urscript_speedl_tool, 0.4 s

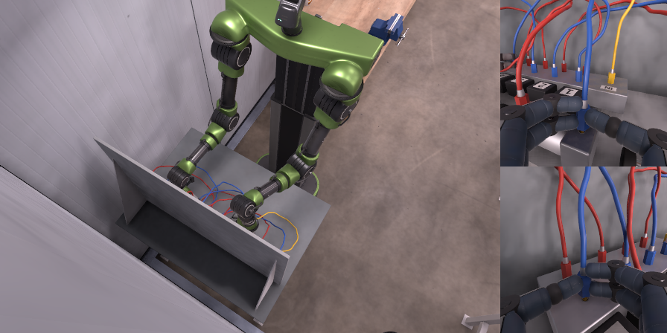R -320 1743 600, 40 83 -38, 75 -54 -39, 3, tips 0 -9 127, 12 10 130, -12 12 132. L -93 1608 453, -36 93 10, 76 35 -55, 3, tips 0 10 127, 12 -10 131, -12 -12 132. Base. Camera 2692, -3 91 42, 100 3 0

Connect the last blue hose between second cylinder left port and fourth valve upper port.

speedl(in_tool([-0.027, -0.001, -0.002, 0.00, 0.00, 0.00]), a=5) # right
rq_move(255) # right
set_thumb([0.000, 0.000, 0.000]) # right
set_index([0.000, 0.000, 0.000]) # right
set_middle([0.000, 0.000, 0.000]) # right
speedl(in_tool([-0.026, 0.000, -0.004, 0.00, 0.00, 0.00]), a=5) # left
rq_move(255) # left
set_thumb([0.000, 0.000, 0.000]) # left
set_index([0.000, 0.000, 0.000]) # left
set_middle([0.000, 0.000, 0.000]) # left
set_base([0.000, 0.000, 0.000])
